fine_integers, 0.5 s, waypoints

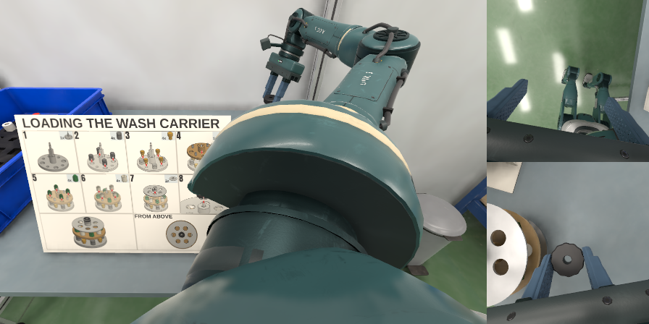R 168 -712 173, 27 29 -92, 74 -68 0, 42. L 354 220 407, 0 0 -100, 0 -100 0, 110. Base. Head -72 42. Camera 56 -80 475, 23 -71 -67, -95 -31 0
16848,-71209,17296,-26824,-11803,-5487,4156,35381,22048,40683,31408,8,-33,11000,0,0,0,-12569,7332

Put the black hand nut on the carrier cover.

16682,-71326,17331,-26901,-11679,-5498,3158,35311,22065,40658,31409,8,-20,11000,-1848,2496,-1580,-12550,7327
